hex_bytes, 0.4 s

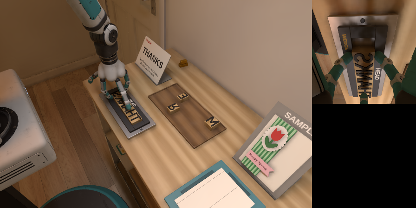R -174 587 635, 0 100 0, 92 0 -39, 158, tips 0 -119 127, 111 -36 129, 17 21 151, -69 95 129, -28 -9 152. Base. Camera 630, -2 72 69, 100 2 0

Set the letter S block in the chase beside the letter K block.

80080080080080080000C8008C389A7908268588938A68308008008007787D8807800800800
